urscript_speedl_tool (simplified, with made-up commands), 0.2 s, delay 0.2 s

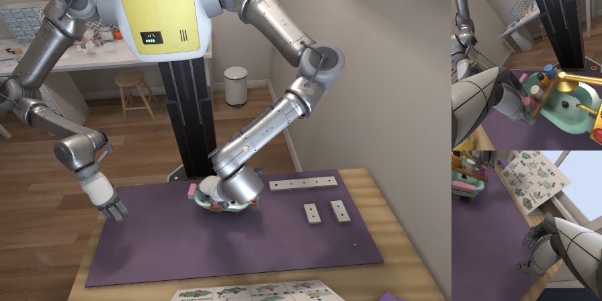R -382 660 388, 0 100 0, 62 0 -79, 39, tips 14 23 134, 26 78 135, 7 79 135, -11 44 71. L -65 653 405, -3 100 2, 80 3 -60, 10, tips 17 -33 122, 18 -69 124, 7 -48 72, -11 -45 64. Base. Camera 780, -4 72 69, 100 5 0

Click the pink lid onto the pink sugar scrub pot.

right: speedl(in_tool([0.000, 0.000, 0.000, 0.00, 0.00, 0.00]), a=5)
right: rq_move(158)
right: set_thumb([0.000, 0.000, 0.000])
right: set_index([0.000, 0.000, 0.000])
right: set_middle([0.000, 0.000, 0.000])
right: set_ring([0.000, 0.000, 0.000])
left: speedl(in_tool([-0.001, 0.000, 0.015, 0.00, 0.00, 0.00]), a=5)
left: rq_move(231)
left: set_thumb([-0.005, 0.016, 0.005])
left: set_index([-0.001, -0.013, 0.005])
left: set_middle([0.000, 0.000, 0.000])
left: set_ring([0.000, 0.000, -0.006])
set_base([0.000, 0.000, 0.00])
